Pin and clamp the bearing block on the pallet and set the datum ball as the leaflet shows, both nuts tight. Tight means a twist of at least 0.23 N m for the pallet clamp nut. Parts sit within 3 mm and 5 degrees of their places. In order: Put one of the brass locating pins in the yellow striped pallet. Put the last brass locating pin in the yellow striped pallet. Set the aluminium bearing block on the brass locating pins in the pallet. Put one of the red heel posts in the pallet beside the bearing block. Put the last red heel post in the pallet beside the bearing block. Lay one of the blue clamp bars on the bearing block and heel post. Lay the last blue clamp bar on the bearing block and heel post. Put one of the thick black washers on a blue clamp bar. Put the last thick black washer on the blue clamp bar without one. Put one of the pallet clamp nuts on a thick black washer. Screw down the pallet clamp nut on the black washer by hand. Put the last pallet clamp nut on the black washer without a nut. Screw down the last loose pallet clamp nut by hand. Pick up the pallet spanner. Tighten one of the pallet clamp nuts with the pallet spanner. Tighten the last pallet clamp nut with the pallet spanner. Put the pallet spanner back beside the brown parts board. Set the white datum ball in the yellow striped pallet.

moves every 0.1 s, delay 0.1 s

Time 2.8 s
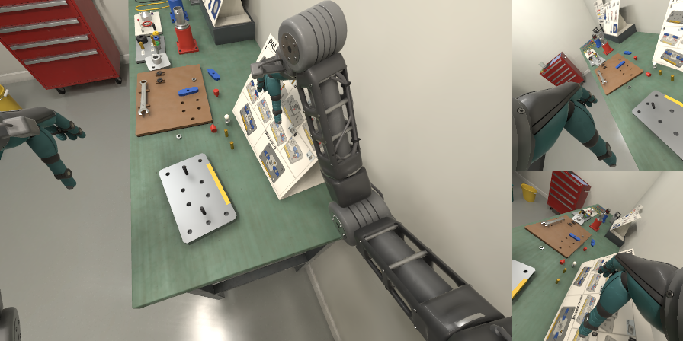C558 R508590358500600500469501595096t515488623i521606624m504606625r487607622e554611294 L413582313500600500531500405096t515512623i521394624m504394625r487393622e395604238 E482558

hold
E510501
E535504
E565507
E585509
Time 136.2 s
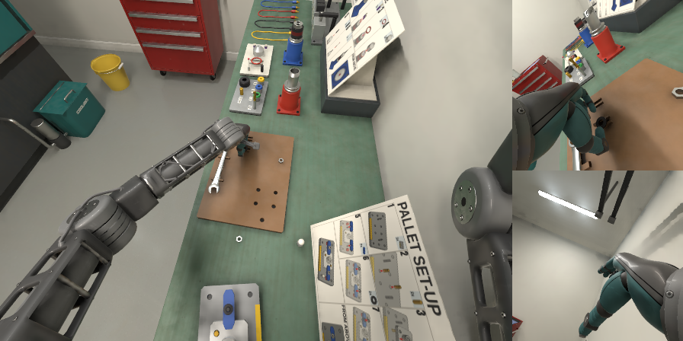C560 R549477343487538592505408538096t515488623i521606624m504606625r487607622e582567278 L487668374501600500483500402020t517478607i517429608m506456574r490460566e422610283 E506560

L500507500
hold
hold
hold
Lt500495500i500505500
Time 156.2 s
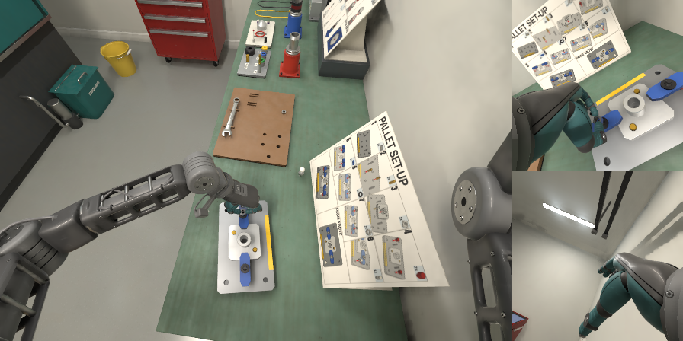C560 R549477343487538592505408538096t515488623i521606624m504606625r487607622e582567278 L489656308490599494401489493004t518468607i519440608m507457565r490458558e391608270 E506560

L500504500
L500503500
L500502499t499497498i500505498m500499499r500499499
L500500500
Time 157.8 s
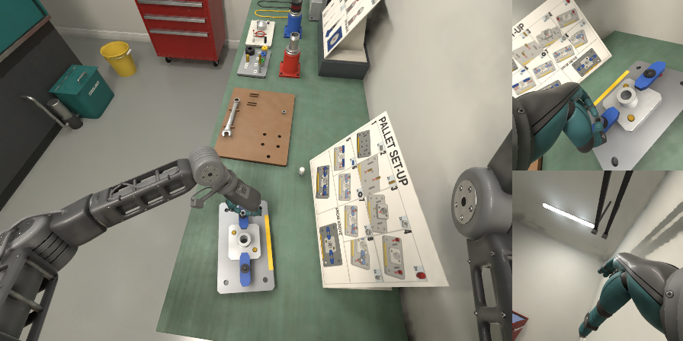C560 R549477343487538592505408538096t515488623i521606624m504606625r487607622e582567278 L490657308489599498404490526005t518468607i518441608m507455563r490457556e396608274 E506560

L500499500t500501500i500499500m500501501r500500501
Lt500504501i500497500
L499498500t500506501i499494500
L498498500500499499500t499514500i498483499m500501505r500501504
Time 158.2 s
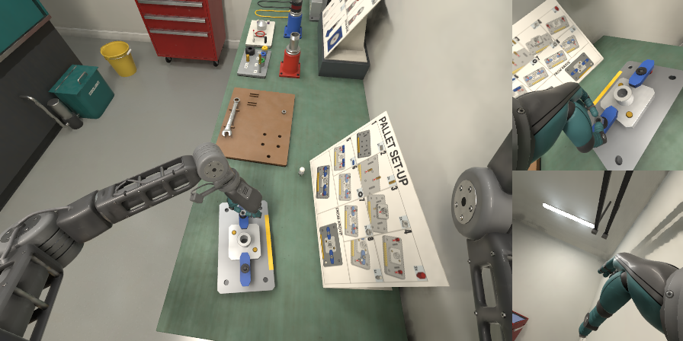C560 R549477343487538592505408538096t515488623i521606624m504606625r487607622e582567278 L490657308488599499406489532008t518470608i518439608m507456564r490457557e397608275 E506560

L498498500500497499500t497516508i497476512m500500506r500502506
L497499499500496498500t498520515i498473517m500500506r500502506
L496499499501496498500t500518514m500500505r500501505
L495499500501496498500t500512507m500500504
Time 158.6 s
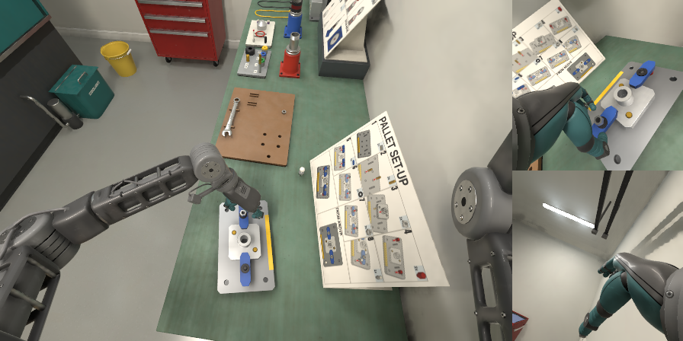C560 R549477343487538592505408538096t515488623i521606624m504606625r487607622e582567278 L489656307490599498405491529044t516492620i515408623m507456571r490460563e395608273 E506560

L496498500500496499500t500505502r500500502
L496499500500496499500t499502501
L496499500500496498500
L496499500500496498500t499501500
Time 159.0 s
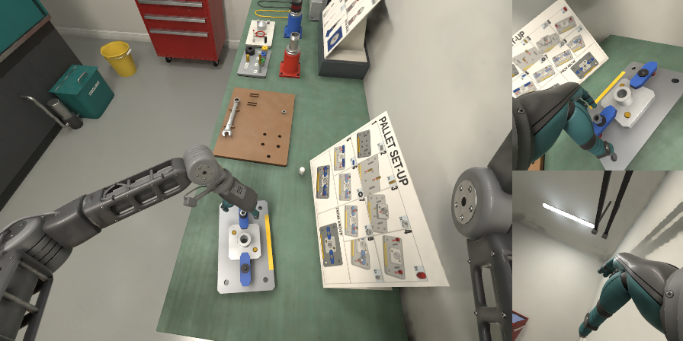C560 R549477343487538592505408538096t515488623i521606624m504606625r487607622e582567278 L487656308492600499403492523054t516500624i515405625m507456574r490460566e392607271 E506560

L496498499501496498500
L496498500501495498500
L496499500500495498500
L496499500500496499500
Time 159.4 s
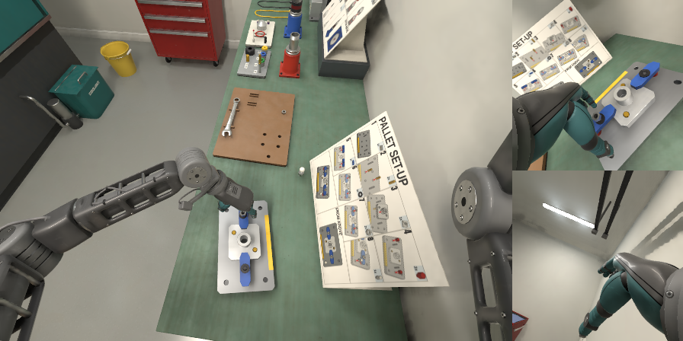C560 R549477343487538592505408538096t515488623i521606624m504606625r487607622e582567278 L485655307495600499401495516055t515501624i515405625m507456574r490460566e388607269 E506560

L496499500501496499500
L496499500501496498500
L496500499500496498500
L495500499500496498500
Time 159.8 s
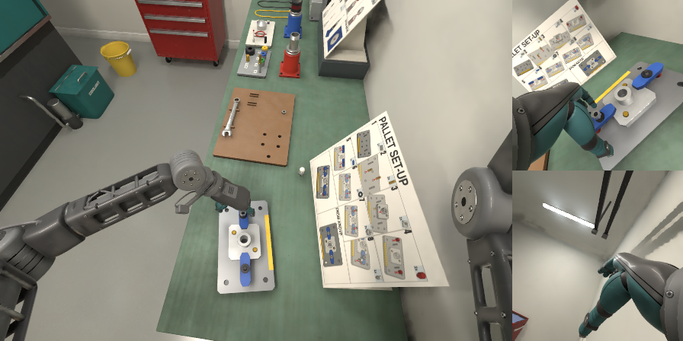C560 R549477343487538592505408538096t515488623i521606624m504606625r487607622e582567278 L484655307497600500401497511055t515501624i515405625m507456574r490460566e386607266 E506560

L496500500501496498500
L496500499501496499500
L495500499500496499500
L492500494
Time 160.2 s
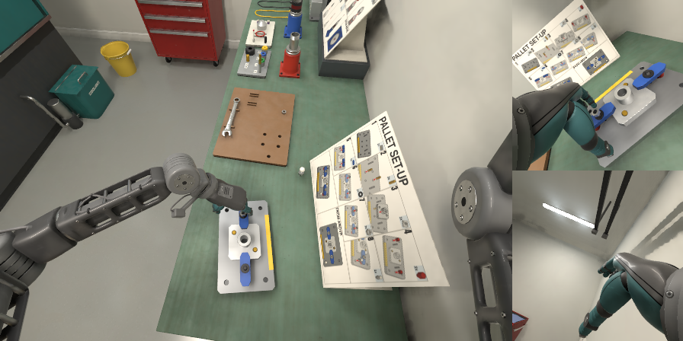C560 R549477343487538592505408538096t515488623i521606624m504606625r487607622e582567278 L482655307499600500400499505055t515501624i515405625m507456574r490460566e383606264 E506560

L489500490500499499500
L488500492
L489500496
L491500501i500502500
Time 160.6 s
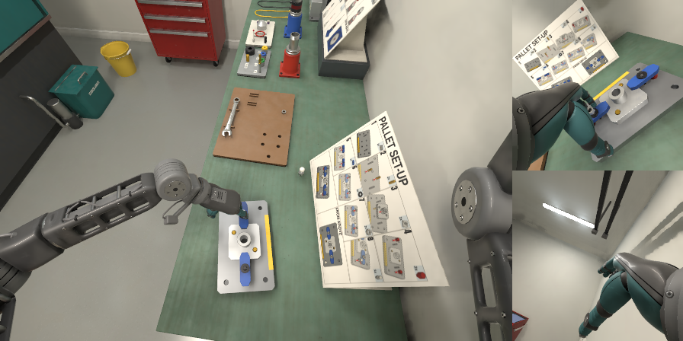C560 R549477343487538592505408538096t515488623i521606624m504606625r487607622e582567278 L478655304500600500400500503055t515501624i515405625m507456574r490460566e378605260 E506560

L492501504
L493501508
L496500512
L500499515i497502501
